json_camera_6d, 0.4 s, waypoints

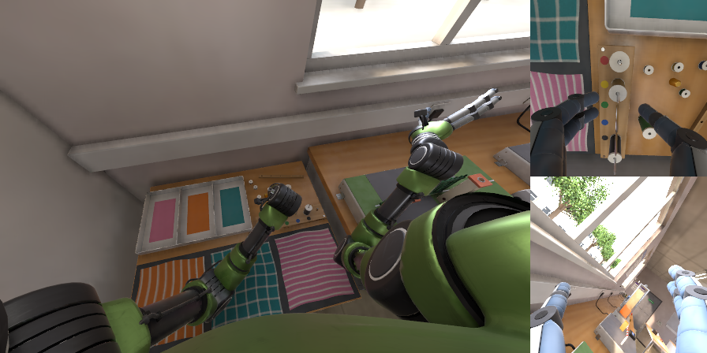R 550 -206 513, 69 -72 6, 22 13 -97, 126, tips 0 -75 146, 12 74 147, -12 74 147. L 45 137 728, 0 57 82, -17 -81 56, 52, tips 0 35 145, 12 -34 147, -12 -34 147. Base. Head -10 55. Camera 791, 0 -57 -82
{"right": {"position": [0.550, -0.206, 0.513], "rotation": [-0.688, -0.684, -0.243, 0.215, 0.127, -0.968], "gripper": 0.126, "thumb": [0.000, -0.075, 0.146], "index": [0.012, 0.074, 0.147], "middle": [-0.012, 0.074, 0.147]}, "left": {"position": [0.045, 0.137, 0.728], "rotation": [-0.986, 0.139, -0.091, -0.166, -0.810, 0.563], "gripper": 0.052, "thumb": [0.000, 0.035, 0.145], "index": [0.012, -0.034, 0.147], "middle": [-0.012, -0.034, 0.147]}, "base": [0.000, 0.000, 0.000], "head": [-0.174, 0.961]}

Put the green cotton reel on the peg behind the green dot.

{"right": {"position": [0.550, -0.206, 0.513], "rotation": [-0.688, -0.684, -0.243, 0.215, 0.127, -0.968], "gripper": 0.126, "thumb": [0.000, -0.075, 0.146], "index": [0.012, 0.074, 0.147], "middle": [-0.012, 0.074, 0.147]}, "left": {"position": [0.105, 0.072, 0.759], "rotation": [-0.808, 0.484, -0.337, -0.590, -0.666, 0.457], "gripper": 0.053, "thumb": [0.000, 0.035, 0.145], "index": [0.012, -0.034, 0.147], "middle": [-0.012, -0.034, 0.147]}, "base": [0.000, 0.000, 0.000], "head": [-0.174, 0.961]}
